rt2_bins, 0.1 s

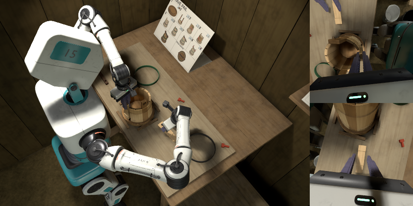R 421 -174 69, -4 33 -94, 99 12 0, 45. L 283 3 157, -1 0 -100, -97 -23 1, 11. Base. Camera 2 -705 1299, 30 47 -83, 84 -54 0

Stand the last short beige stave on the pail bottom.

0 127 129 122 128 128 128 165 131 127 126 128 128 128 255 128 128 128
